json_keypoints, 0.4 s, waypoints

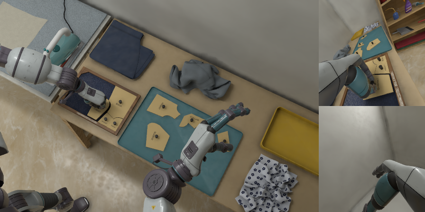R 720 -220 1576, 94 -15 -30, 34 39 85, 119, tips 21 -14 152, 30 130 154, 6 130 154. L 466 338 845, -1 -1 -100, -74 67 0, 2, tips 21 -42 153, 24 -73 155, 9 -55 79. Camera 395 -351 2489, 19 30 -93, 86 -52 1
{"right": {"points": [607.5, -202.1, 1612.5, 696.7, -247.6, 1516.5, 744.0, -192.8, 1635.2], "thumb": [21.3, -13.6, 151.9], "index": [29.9, 129.7, 153.6], "middle": [5.8, 130.3, 154.5]}, "left": {"points": [466.7, 338.9, 965.1, 457.7, 344.9, 845.1, 473.9, 330.2, 845.1], "thumb": [21.5, -41.8, 152.5], "index": [24.3, -73.0, 154.7], "middle": [8.8, -55.2, 79.3]}}

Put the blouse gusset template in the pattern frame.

{"right": {"points": [607.8, -201.9, 1612.2, 697.1, -247.4, 1516.3, 744.3, -192.6, 1635.0], "thumb": [21.3, -13.4, 152.0], "index": [30.0, 129.5, 153.6], "middle": [5.7, 130.2, 154.5]}, "left": {"points": [465.8, 339.0, 958.9, 457.3, 343.3, 838.9, 472.1, 329.9, 839.0], "thumb": [22.4, -49.7, 150.3], "index": [25.9, -64.8, 152.1], "middle": [8.8, -55.2, 79.1]}}
